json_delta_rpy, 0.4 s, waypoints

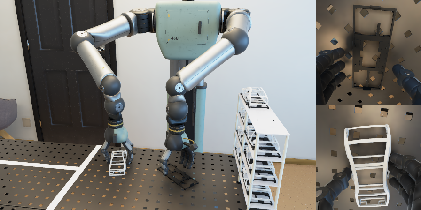R 526 -248 27, 0 0 -100, -20 98 0, 59, tips 0 -36 149, 23 43 147, 0 41 149, -23 43 146. L 568 -6 37, 0 0 -100, 71 -70 0, 79, tips 0 50 145, 23 -47 147, 0 -47 147, -23 -47 147. Camera 1452 57 594, -93 -14 -33, -15 99 0

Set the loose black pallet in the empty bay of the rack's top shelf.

{"right": {"position": {"x": -0.7, "y": -0.1, "z": -1.3}, "rotation": {"roll": -0.1, "pitch": -0.2, "yaw": 0.0}, "grip": 0.36, "thumb": {"thumb_x": 0.0, "thumb_y": 3.0, "thumb_z": -0.4}, "index": {"index_x": 0.0, "index_y": -0.2, "index_z": 0.0}, "middle": {"middle_x": 0.0, "middle_y": -4.3, "middle_z": 0.1}, "ring": {"ring_x": 0.0, "ring_y": -0.1, "ring_z": 0.0}}, "left": {"position": {"x": 0.0, "y": -0.3, "z": -16.0}, "rotation": {"roll": 0.0, "pitch": 0.0, "yaw": -0.1}, "grip": 0.53, "thumb": {"thumb_x": 0.0, "thumb_y": -5.6, "thumb_z": 0.0}, "index": {"index_x": 0.0, "index_y": 7.3, "index_z": 0.0}, "middle": {"middle_x": 0.0, "middle_y": 7.3, "middle_z": 0.0}, "ring": {"ring_x": 0.0, "ring_y": 7.3, "ring_z": 0.0}}}
